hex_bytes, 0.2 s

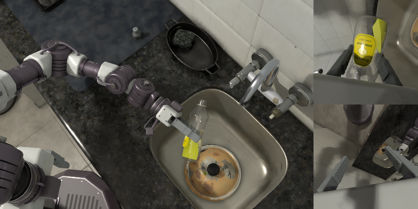R -259 622 82, 0 100 0, 11 0 99, 104. L 23 981 290, 77 17 -62, 11 92 39, 64. Camera 1935, -10 92 38, 99 11 0

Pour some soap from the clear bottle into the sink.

80080080080080080000081081381683E80F7437A9
